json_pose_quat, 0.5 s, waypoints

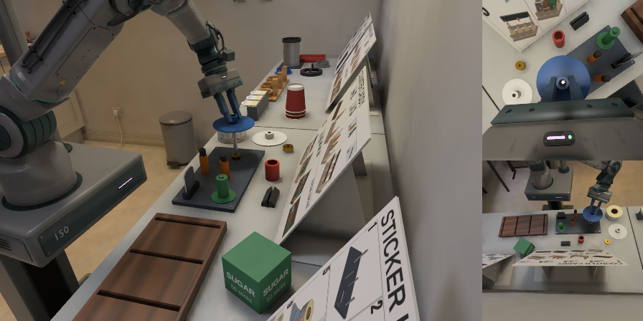R 374 372 901, 41 -20 -89, -43 -90 0, 24. Camera 745 -404 1235, -37 80 -48, 92 38 -6
{"arm": {"position": [0.374, 0.372, 0.901], "rotation": [0.053, 0.949, -0.214, 0.227], "gripper": 0.024}}

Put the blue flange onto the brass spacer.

{"arm": {"position": [0.375, 0.372, 0.857], "gripper": 0.014}}
